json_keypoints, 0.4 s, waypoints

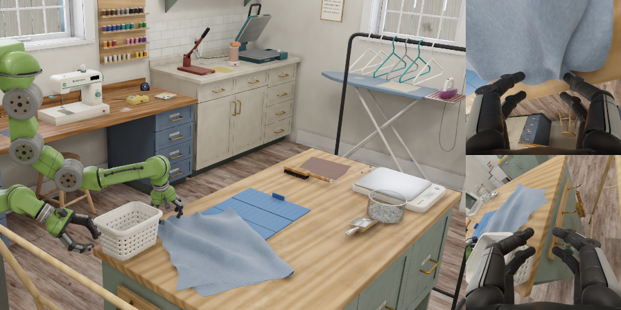R 444 180 1036, 66 53 -53, 28 -83 -48, 28, tips 19 -22 146, 18 22 147, -18 22 147, -18 -22 147. L 340 611 928, -12 33 -94, -56 -80 -21, 60, tips 19 39 146, 18 -38 147, -18 -38 147, -18 38 147. Camera 1706 -711 1924, -58 73 -36, 77 64 5
{"right": {"points": [365.4, 116.3, 1100.4, 437.3, 200.2, 1048.0, 450.8, 160.5, 1024.8], "thumb": [18.6, -22.0, 146.3], "index": [18.4, 22.0, 146.5], "middle": [-18.4, 22.2, 146.5], "ring": [-18.4, -22.2, 146.5]}, "left": {"points": [354.3, 571.4, 1040.6, 317.8, 579.0, 919.7, 363.0, 643.0, 936.6], "thumb": [18.8, 38.5, 146.2], "index": [18.4, -37.6, 146.9], "middle": [-18.4, -37.8, 146.5], "ring": [-18.4, 37.7, 146.5]}}

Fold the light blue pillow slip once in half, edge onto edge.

{"right": {"points": [365.7, 116.2, 1100.3, 437.6, 200.3, 1047.9, 451.2, 160.3, 1024.6], "thumb": [18.6, -21.8, 146.3], "index": [18.4, 21.9, 146.6], "middle": [-18.4, 22.1, 146.6], "ring": [-18.4, -22.1, 146.6]}, "left": {"points": [358.3, 593.6, 1036.0, 317.5, 574.4, 917.3, 346.4, 651.9, 923.8], "thumb": [18.8, 40.8, 147.2], "index": [18.4, -38.1, 146.5], "middle": [-18.4, -37.7, 146.5], "ring": [-18.4, 37.8, 146.5]}}
